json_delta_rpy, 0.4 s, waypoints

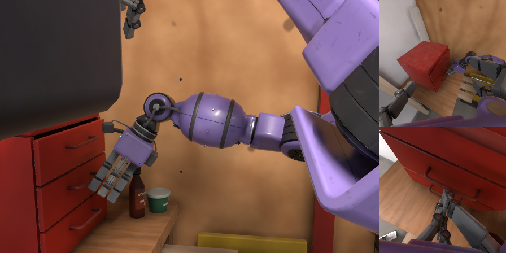R 743 206 1036, 29 49 -82, 86 -51 0, 0. L 492 334 1401, 83 -25 -50, -22 -97 12, 128. Camera -78 529 1328, 81 -57 -15, -58 -82 0

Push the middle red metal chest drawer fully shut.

{"right": {"position": {"x": -44.5, "y": -43.8, "z": 10.5}, "rotation": {"roll": 0.3, "pitch": 0.1, "yaw": -0.1}, "grip": 0.31}, "left": {"position": {"x": 0.1, "y": 0.2, "z": -0.1}}}
